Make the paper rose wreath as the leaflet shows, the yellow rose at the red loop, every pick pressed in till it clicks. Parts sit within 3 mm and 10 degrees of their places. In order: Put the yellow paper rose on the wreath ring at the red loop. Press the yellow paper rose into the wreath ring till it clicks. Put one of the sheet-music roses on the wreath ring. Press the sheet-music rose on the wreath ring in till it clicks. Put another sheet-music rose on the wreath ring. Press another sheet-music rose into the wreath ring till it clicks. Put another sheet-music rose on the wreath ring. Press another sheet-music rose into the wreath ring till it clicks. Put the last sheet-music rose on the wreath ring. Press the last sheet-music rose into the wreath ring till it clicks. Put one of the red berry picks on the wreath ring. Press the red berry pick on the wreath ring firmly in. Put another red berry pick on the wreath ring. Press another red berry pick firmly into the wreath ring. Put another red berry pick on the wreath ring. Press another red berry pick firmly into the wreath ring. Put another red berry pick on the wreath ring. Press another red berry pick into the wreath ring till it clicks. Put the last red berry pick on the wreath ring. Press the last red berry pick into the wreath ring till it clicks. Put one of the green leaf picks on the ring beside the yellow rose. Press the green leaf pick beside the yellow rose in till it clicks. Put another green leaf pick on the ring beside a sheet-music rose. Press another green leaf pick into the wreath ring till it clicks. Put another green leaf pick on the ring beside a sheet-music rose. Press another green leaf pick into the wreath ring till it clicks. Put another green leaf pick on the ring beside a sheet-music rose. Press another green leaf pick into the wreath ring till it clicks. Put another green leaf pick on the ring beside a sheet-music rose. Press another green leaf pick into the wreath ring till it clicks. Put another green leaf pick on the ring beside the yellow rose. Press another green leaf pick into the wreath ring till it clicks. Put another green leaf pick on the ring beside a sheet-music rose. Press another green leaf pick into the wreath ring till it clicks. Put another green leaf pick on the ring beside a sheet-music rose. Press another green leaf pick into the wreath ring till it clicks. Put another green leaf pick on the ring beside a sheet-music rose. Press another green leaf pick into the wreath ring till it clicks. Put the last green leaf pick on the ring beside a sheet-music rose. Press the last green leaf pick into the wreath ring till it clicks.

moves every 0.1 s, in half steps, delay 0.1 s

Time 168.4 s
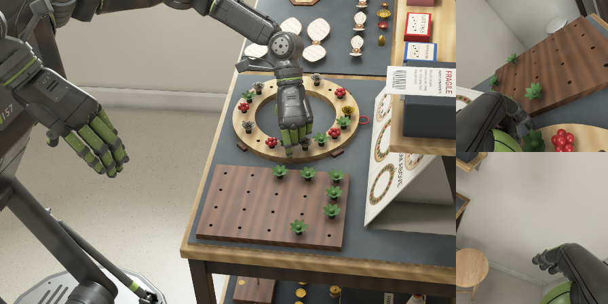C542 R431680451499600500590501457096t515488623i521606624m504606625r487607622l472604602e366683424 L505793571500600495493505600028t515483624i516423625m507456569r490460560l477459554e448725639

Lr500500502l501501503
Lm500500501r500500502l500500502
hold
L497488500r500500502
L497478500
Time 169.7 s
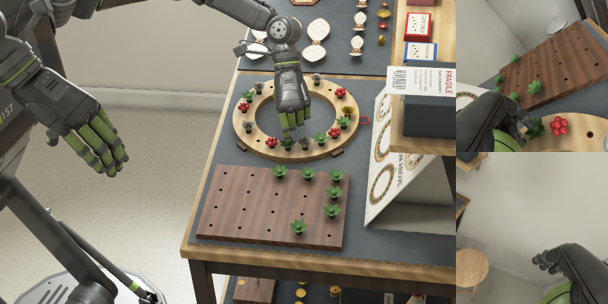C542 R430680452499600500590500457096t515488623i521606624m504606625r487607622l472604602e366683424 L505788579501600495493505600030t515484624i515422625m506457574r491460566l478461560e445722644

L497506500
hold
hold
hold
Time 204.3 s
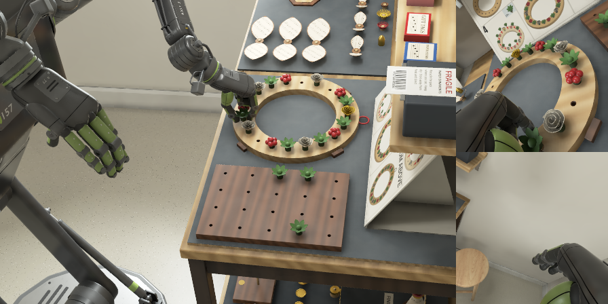C542 R431680451499600500590501457096t515488623i521606624m504606625r487607622l472604602e366683424 L480793598505600500400505493010t516472624i517439625m507455563r490458556l477458551e427714662

Lt500511500i499485500m500500506r500502507l501501504
Lm499500506r500501504l502502506
Lm500500505l502502504
Lt500501501r500500502l501501503
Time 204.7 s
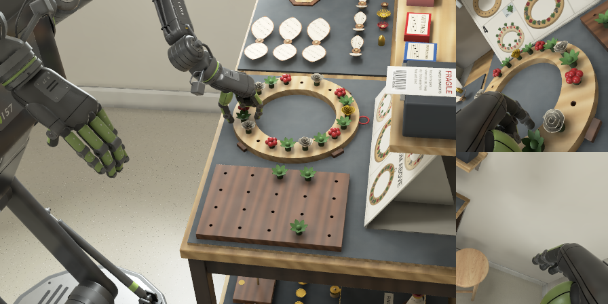C542 R431680451499600500590501457096t515488623i521606624m504606625r487607622l472604602e366683424 L480793598505600500400505493030t515484624i515422625m506456570r490460562l478460557e427714662

L500494500m500501503r500500502
L499484498r500500502l500500501
L496474498r500500502
L494468499r500500502l500501501
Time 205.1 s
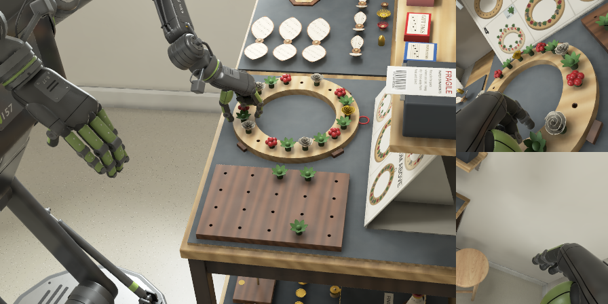C542 R431680451499600500590501457096t515488623i521606624m504606625r487607622l472604602e366683424 L480791598505600500400505493031t515485625i515422625m506457574r490460564l479460559e427713662

L482474498
L459486497
L454498498
L469504497
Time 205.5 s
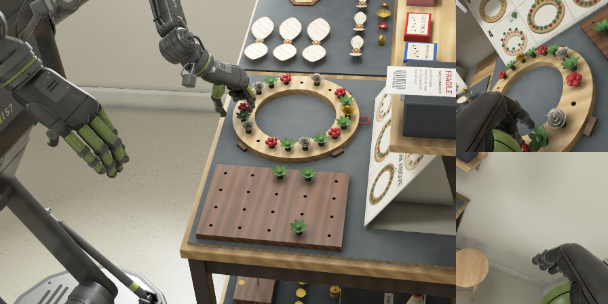C542 R430680451499600500590501457096t515488623i521606624m504606625r487607622l472604602e366683424 L473787597505600500400505493031t515485625i515422625m506457574r490460566l478461560e425710663

L487508499
L494512499
L497510500
hold
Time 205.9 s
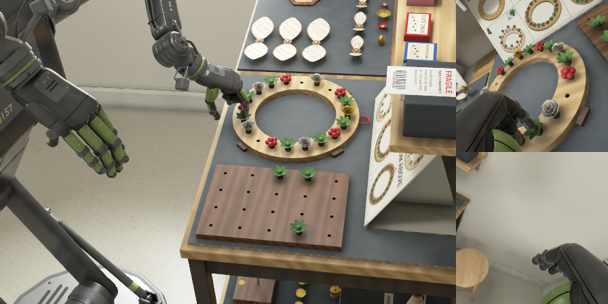C542 R431680451499600500590501457096t515488623i521606624m504606625r487607622l472604602e366683424 L472789597506600500400506493031t515485625i515422625m506457574r490460566l478461560e426711663

hold
Li500500501
L499488498500498503500
L500464497500496503500
L520450479500490500500
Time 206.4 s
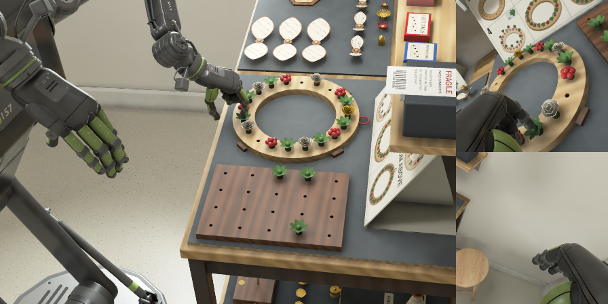C542 R430680451499600500590501457096t515488623i521606624m504606625r487607622l472604602e366683424 L472788597505600500400505493031t515485625i515422626m506457574r490460566l478461560e426711663

L542458449502482499500e550542463
L561474423500478500500e574570431
L570486415500476500500
L569496413501476502500
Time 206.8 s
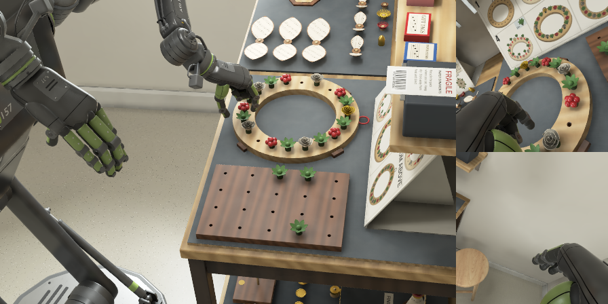C542 R430680451499600500590500457096t515488623i521606624m504606625r487607622l472604602e366683424 L481780587505600500402505481031t515485625i515422626m506457574r490460566l478461560e434718656

L569496413502476499500
L567496414500476497500
L568498416500476497500e552528386
L568498416502476499500
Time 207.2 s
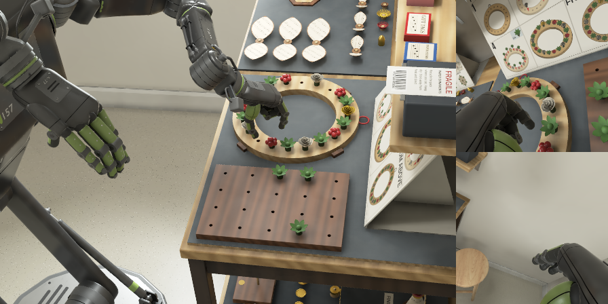C542 R431680451499600500590501457096t515488623i521606624m504606625r487607622l472604602e366683424 L496780569504600502407505463031t515485625i515422626m506457574r490460566l478461560e449732633

L568496416499476498500
L559498427499480498500
L544498448500484497500
L525498470500490497500
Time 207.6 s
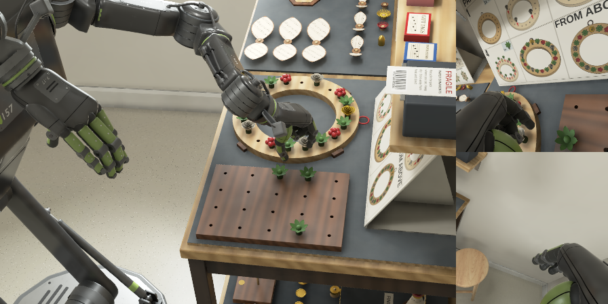C542 R431680451499600500590501457096t515488623i521606624m504606625r487607622l472604602e366683424 L511780551503600503415504448031t515485625i515422626m506457574r490460566l478461560e457734607

L510496490
L501498502
hold
hold
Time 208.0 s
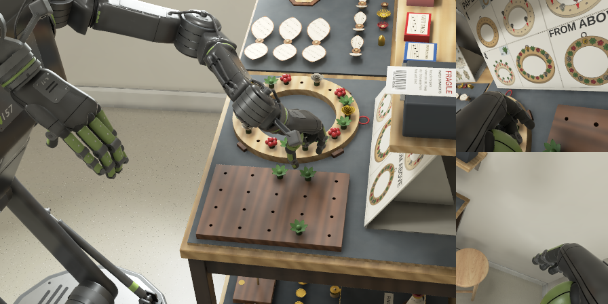C542 R430680451499600500590501457096t515488623i521606624m504606625r487607622l472604602e366683424 L514780547504600503417505444031t515485625i515422626m506457574r490460566l478461560e458734601

hold
hold
L500500503
hold
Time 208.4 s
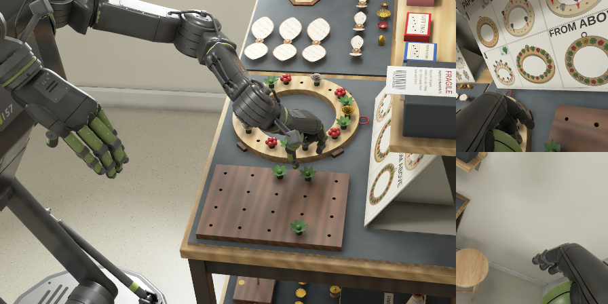C542 R430680451499600500590501457096t515488623i521606624m504606625r487607622l472604602e366683424 L514780547504600503417505444031t515485625i515422626m506457574r490460566l478461560e458734601

hold
hold
L498518501
L497538502
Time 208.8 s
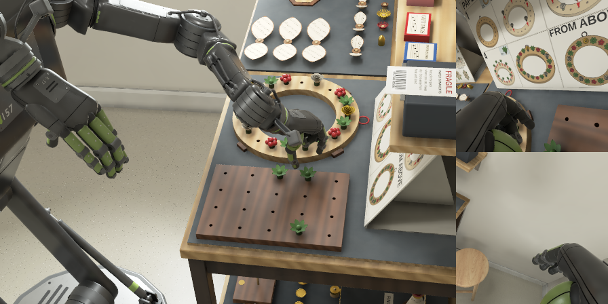C542 R430680451499600500590501457096t515488623i521606624m504606625r487607622l472604602e366683424 L515780547504600503417505444031t515485625i515422626m506457574r490460566l478461560e458734601

L497546502
L498546501e494512495
L498538501
L498524501
